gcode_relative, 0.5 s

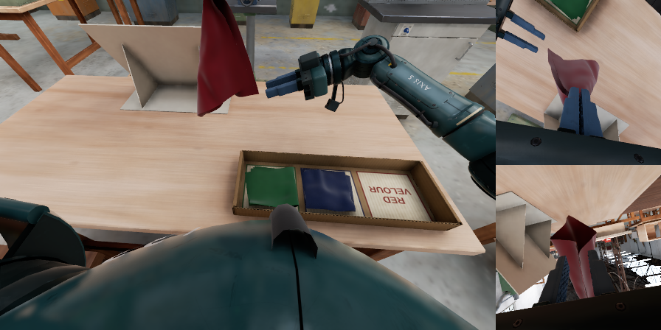R 538 32 194, -8 92 -38, -100 -9 0, 26. L 511 143 378, 0 0 -100, -46 89 0, 2. Base. Head 10 52. Camera 103 13 441, 61 11 -79, 17 -98 0

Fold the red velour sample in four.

T1 G91 G1 X-1.1 Y33.9 Z-13.7
T2 G91 G1 X0.0 Y0.0 Z0.0 A0.0 B0.0 C0.0 S2.9
